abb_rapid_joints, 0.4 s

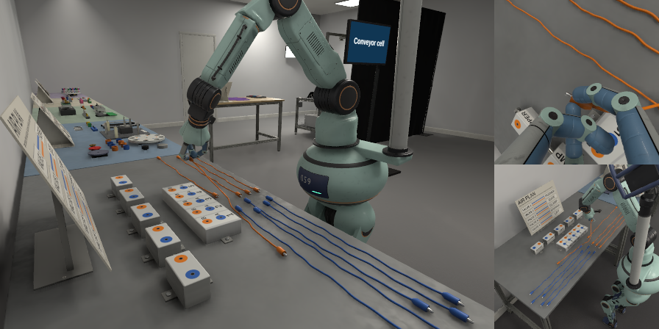R joints 7 29 108 -49 43 -59, 455 -193 117, 0 -53 -85, -2 85 -53, 16, tips 0 28 102, 11 -2 142, -9 1 142. Torso joints 286. Base. Camera 826 715 390, -53 -79 -30, -83 55 1
MoveAbsJ [7.2,29.4,108.5,-49.3,42.6,-58.9], vmax, fine, tool0;
g_MoveTo 16.2;
Set_thumb [0.0,28.2,101.9];
Set_index [10.5,-2.3,141.9];
Set_middle [-9.3,0.5,142.2];
Set_torso [286.0];
Set_base [0.0,0.0,0.0];

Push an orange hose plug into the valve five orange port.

MoveAbsJ [5.6,44.0,107.1,-74.7,46.1,-30.4], vmax, fine, tool0;
g_MoveTo 15.1;
Set_thumb [0.0,28.1,101.3];
Set_index [-9.1,-3.9,130.1];
Set_middle [8.0,-2.0,132.4];
Set_base [-0.1,0.0,0.0];
